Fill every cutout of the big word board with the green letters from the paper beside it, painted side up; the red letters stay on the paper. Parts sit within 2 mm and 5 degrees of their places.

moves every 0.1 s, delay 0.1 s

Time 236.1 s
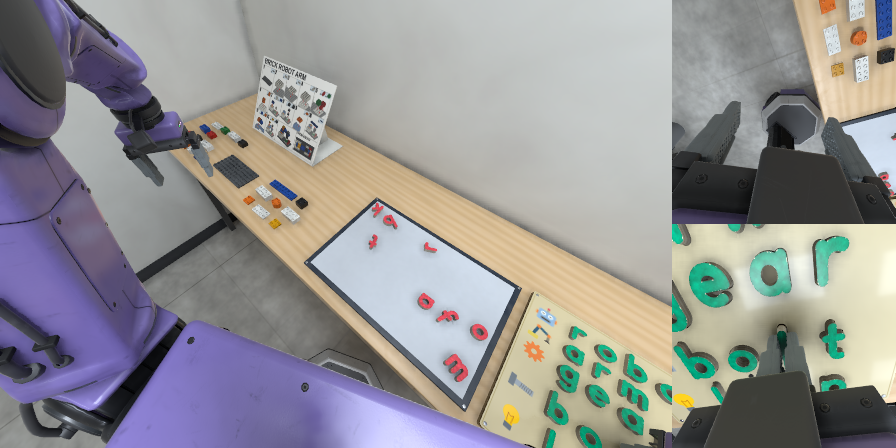C554 R640649219500600500572500431009e608515218 L422587344500600500596500527094e461505275

R500507500
R500505500
hold
hold
hold
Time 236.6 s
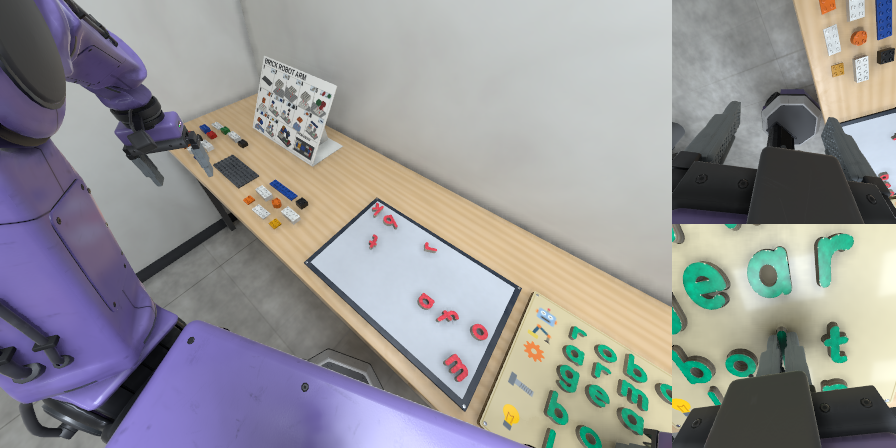C554 R640650219500600500572500431009e610517218 L422587344500600500596500527094e461505275

R500501500500500500515
R500501500500500500506
hold
hold
hold
R500493500
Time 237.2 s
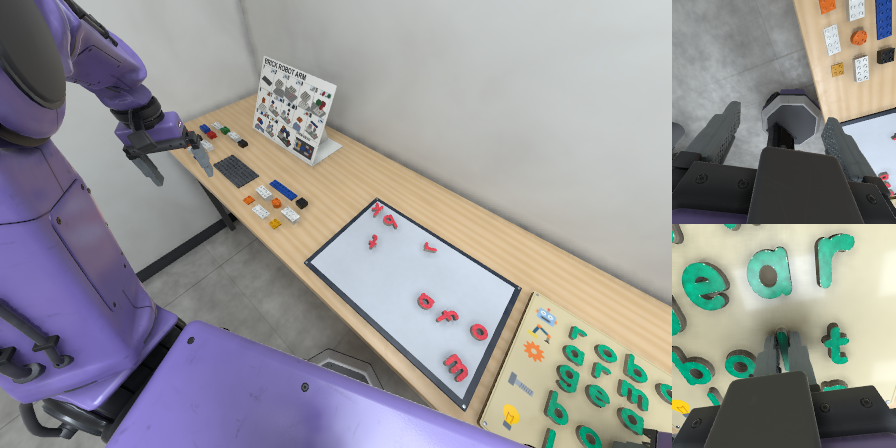C554 R640650219500600500572500431015e610517218 L422587344500600500596500527094e461505275

R500484500
R498477503e478485507
R496472507e473483513
R493463515e461480524
R490453522e447477532
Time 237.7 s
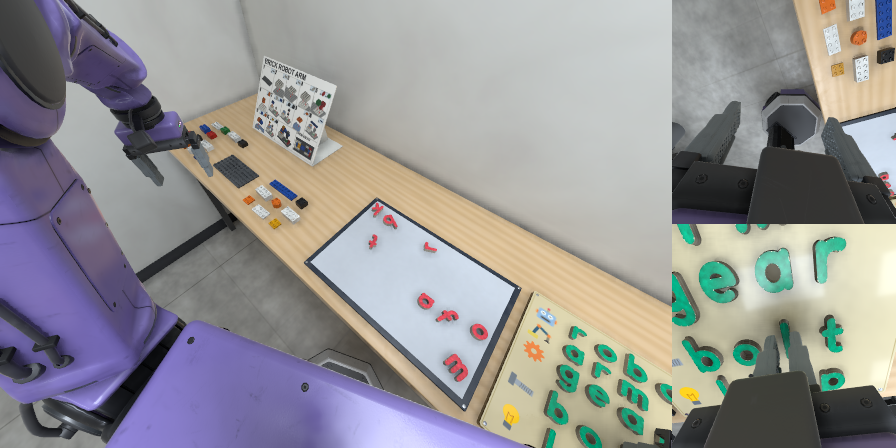C554 R639642221500600500572500431015e602511221 L422587344500600500596500527094e461505275

R487444527e434478540
R486440529500500501540e426483543
R487446527500500501540e433491540
R490456523500500501540e445497533
R493472515500499501540e464500522
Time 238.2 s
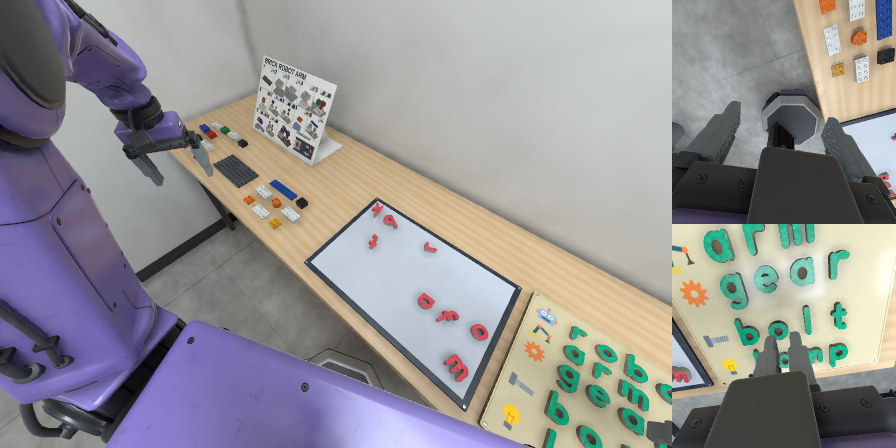C554 R635621231501600499572499430016e577505236 L422587344500600500596500527094e461505275

R497485508501499501540e481501512
R499494503501500501540e493500504
R500498501501500500538
R500499500500500500500
hold
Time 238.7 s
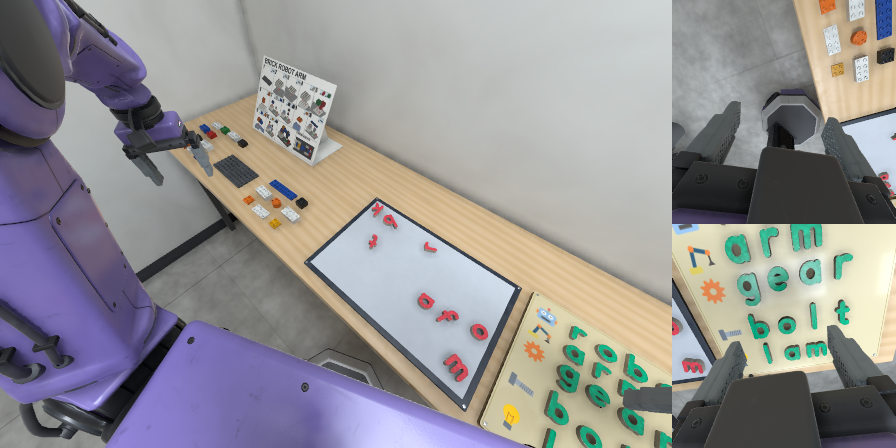C554 R634617233500600500572500431094e572505239 L422587344500600500596500527094e461505275

hold
hold
hold
hold
hold
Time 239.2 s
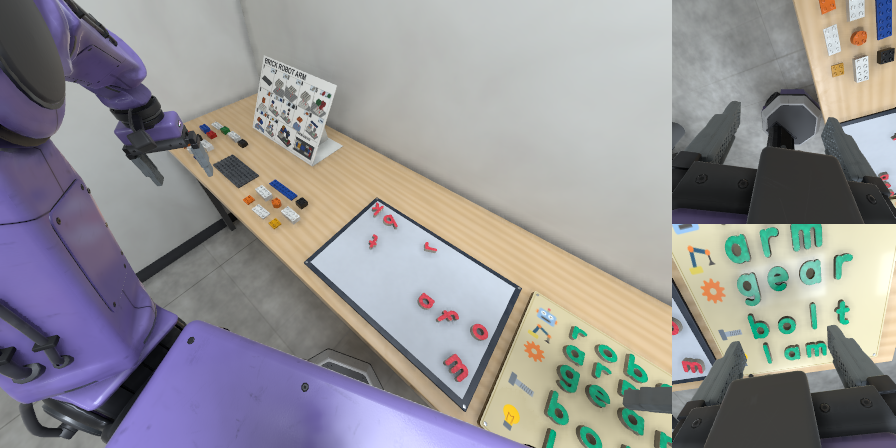C554 R634617233500600500572500431094e572505239 L422587344500600500596500527094e461505275

hold
hold
hold
hold
hold
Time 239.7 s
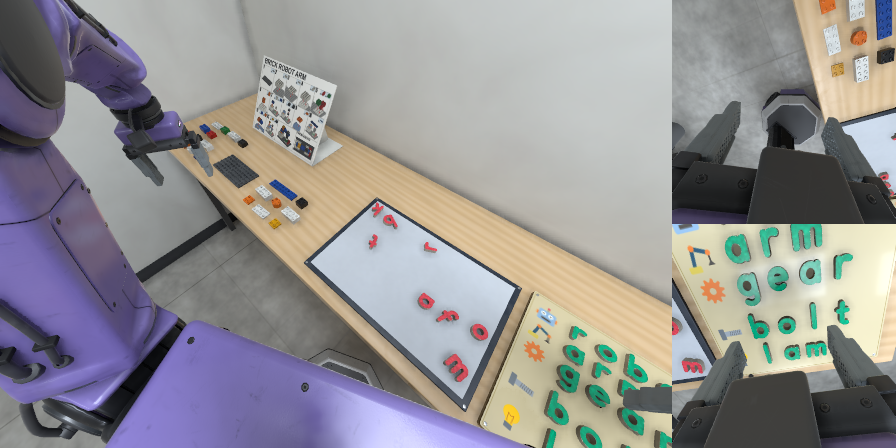C554 R634617233500600500572500431094e572505239 L422587344500600500596500527094e461505275

done
